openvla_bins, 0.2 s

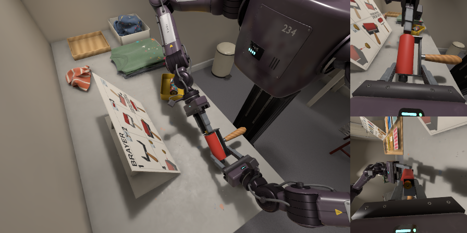R 119 50 626, 41 91 -4, -34 19 92, 29. L 176 143 625, -45 -40 80, 87 -39 30, 65. Camera 669, 1 -58 -81

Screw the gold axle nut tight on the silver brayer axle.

128 128 128 92 50 132 68 128 128 128 128 128 128 57
